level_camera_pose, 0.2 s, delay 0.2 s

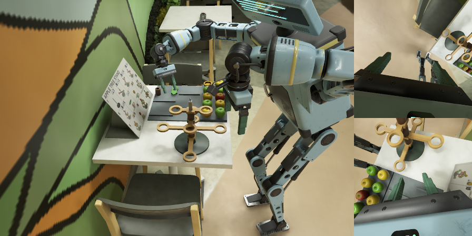R -81 816 1292, 25 81 -53, -90 0 -43, 48. L 150 572 718, 0 100 0, -20 0 98, 110. Base. Camera 1749, -3 61 79, 100 5 0
R480704573525581447410500457048 L538643429500600500480500598110 B500500500

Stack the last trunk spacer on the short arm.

R471715598498579439400501504048
